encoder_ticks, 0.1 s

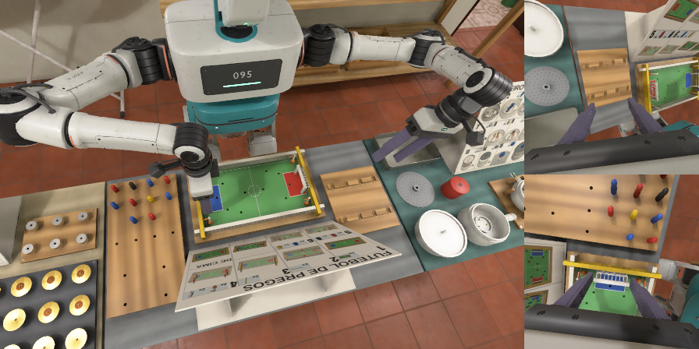R joints 114 41 -104 122 -74 83 -13, 363 -145 43, 0 0 -100, -100 0 0, 86. L joints 99 78 -74 100 115 -105 30, 390 363 139, 0 -34 -94, 0 -94 34, 76. Torso joints 254. Base. Camera 672 -116 747, -43 18 -89, 23 97 8
3343,2518,869,3431,1210,2993,1903,86,3175,2935,1208,3183,3358,852,2388,76,254,0,0,2048

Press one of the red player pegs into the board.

3367,2533,892,3420,1245,3027,1883,76,3175,2936,1208,3183,3358,852,2389,76,254,0,0,2048
